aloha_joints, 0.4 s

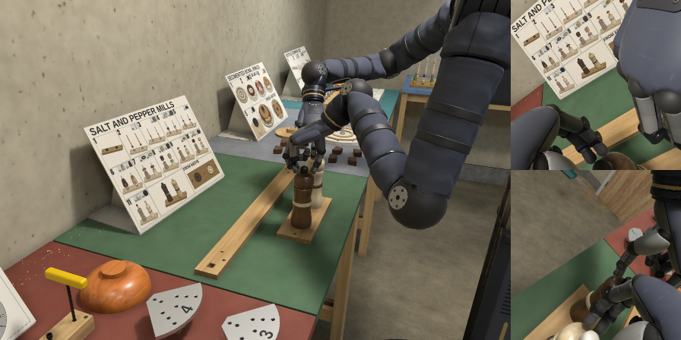R joints 48 32 -70 100 84 -67 -53, 405 -28 178, 0 0 -100, -33 95 0, 27, tips 15 26 125, 24 67 125, 6 68 125, -10 40 66, -22 39 59. L joints 7 20 -46 127 -12 -97 55, 398 92 179, 1 0 -100, -99 -16 -1, 27, tips 15 -25 124, 24 -68 125, 7 -68 125, -10 -41 66, -21 -39 59. Torso joints 885. Base. Camera 120 1014 579, 38 -84 -39, -91 -41 2
[0.130, 0.347, -0.804, 2.214, -0.215, -1.689, 0.964, 0.29, 0.015, -0.025, 0.124, 0.024, -0.068, 0.125, 0.007, -0.068, 0.125, -0.010, -0.041, 0.066, -0.021, -0.039, 0.059, 0.840, 0.567, -1.221, 1.753, 1.472, -1.172, -0.932, 0.28, 0.015, 0.026, 0.125, 0.024, 0.067, 0.125, 0.006, 0.068, 0.125, -0.010, 0.040, 0.066, -0.022, 0.039, 0.059, 0.885, 0.000, 0.000, 0.000]

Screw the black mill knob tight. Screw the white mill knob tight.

[0.130, 0.347, -0.804, 2.214, -0.214, -1.690, 0.962, 0.12, 0.015, -0.034, 0.125, 0.024, -0.059, 0.125, 0.007, -0.059, 0.125, -0.010, -0.041, 0.066, -0.021, -0.039, 0.059, 0.840, 0.566, -1.221, 1.753, 1.470, -1.171, -0.929, 0.12, 0.015, 0.035, 0.125, 0.024, 0.061, 0.125, 0.006, 0.059, 0.125, -0.010, 0.040, 0.066, -0.022, 0.040, 0.059, 0.885, 0.000, 0.000, 0.000]
